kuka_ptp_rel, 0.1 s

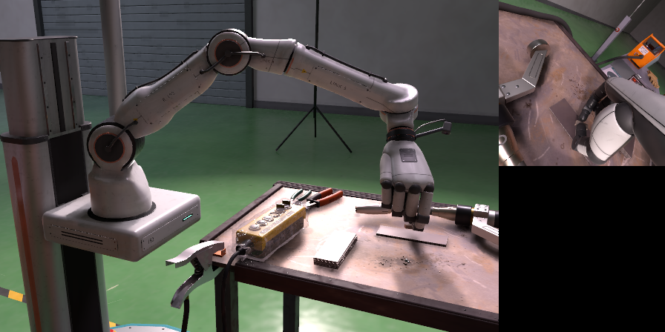R joints -24 47 66 -64 86 80, 751 162 23, 0 1 -100, 38 -93 -1, 0, tips 24 52 155, 27 78 157, 9 64 89, -14 61 79, -31 60 73. Torso joints 405. Camera 898 -951 486, -43 86 -28, 90 44 -1

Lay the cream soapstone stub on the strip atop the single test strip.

PTP_REL {A1 0.01, A2 0.06, A3 0.24, A4 0.05, A5 -0.29, A6 0.30}
GRIP(0.4)
